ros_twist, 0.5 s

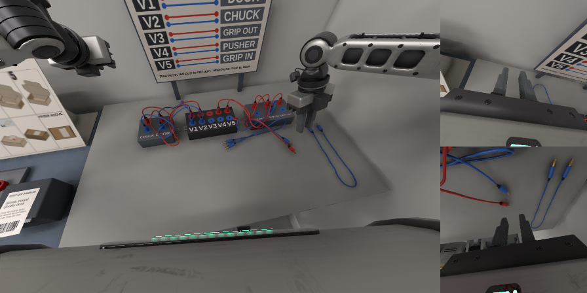R 397 -288 110, -29 -20 -94, 36 -93 8, 23. L 555 301 239, 75 13 -64, 17 -98 0, 23. Base. Head -3 57. Camera 110 -4 467, 54 -3 -84, -6 -100 0

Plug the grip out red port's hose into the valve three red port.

right_twist: {linear: {x: -0.030, y: 0.011, z: -0.064}, angular: {x: -0.12, y: 0.19, z: 0.08}}
right_gripper: {position: 0.023}
left_twist: {linear: {x: 0.000, y: 0.000, z: 0.000}, angular: {x: 0.00, y: 0.00, z: 0.00}}
left_gripper: {position: 0.023}
cmd_vel: {linear: {x: 0.000, y: 0.000}, angular: {z: 0.000}}
head: {pan: 0.00, tilt: 0.00}
